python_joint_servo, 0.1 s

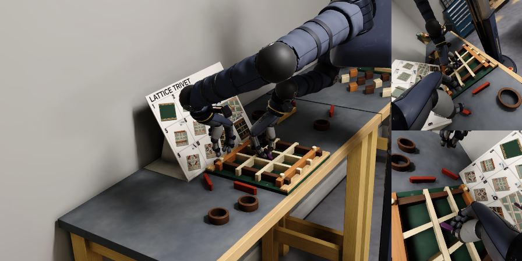R joints 16 5 -71 101 -3 -82 55, 322 106 45, -17 1 -98, 93 33 -16, 0, tips 15 39 124, 24 54 126, 7 55 125, -10 41 65, -21 39 58. L joints 74 66 -103 92 123 -64 -101, 413 308 142, 0 0 -100, 37 93 0, 23, tips 15 -28 124, 24 -66 126, 6 -66 126, -10 -40 66, -21 -39 59. Torso joints 886. Base. Camera -2 1783 866, 29 -87 -39, -95 -29 -6
right.servo_j([0.285, 0.093, -1.233, 1.766, -0.051, -1.434, 0.957])
right.gripper.move(0.000)
right.move_thumb(0.015, 0.039, 0.124)
right.move_index(0.024, 0.054, 0.126)
right.move_middle(0.007, 0.055, 0.125)
right.move_ring(-0.010, 0.041, 0.065)
right.move_little(-0.021, 0.039, 0.058)
left.servo_j([1.296, 1.145, -1.797, 1.612, 2.147, -1.124, -1.768])
left.gripper.move(0.023)
left.move_thumb(0.015, -0.028, 0.124)
left.move_index(0.024, -0.066, 0.126)
left.move_middle(0.006, -0.066, 0.126)
left.move_ring(-0.010, -0.040, 0.066)
left.move_little(-0.021, -0.039, 0.059)
torso.move(0.886)
base.move(0.000, 0.000, 0.000)

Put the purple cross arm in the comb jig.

right.servo_j([0.281, 0.094, -1.235, 1.751, -0.055, -1.416, 0.960])
right.move_thumb(0.015, 0.040, 0.124)
right.move_index(0.024, 0.053, 0.125)
right.move_middle(0.007, 0.056, 0.125)
left.servo_j([1.295, 1.143, -1.796, 1.607, 2.149, -1.126, -1.770])
left.gripper.move(0.024)
left.move_thumb(0.015, -0.027, 0.124)
left.move_middle(0.006, -0.067, 0.126)
left.move_ring(-0.010, -0.041, 0.066)
left.move_little(-0.021, -0.039, 0.058)
